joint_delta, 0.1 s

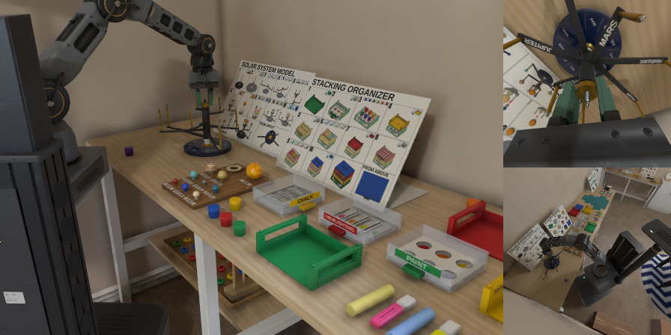R joints 43 38 82 0 60 122, 452 -359 932, 0 0 -100, -27 96 0, 27. Torso joints 469. Base. Camera -1049 -607 1285, 93 6 -37, 5 -100 -2

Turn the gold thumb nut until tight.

R502499501500501509515 B500500500
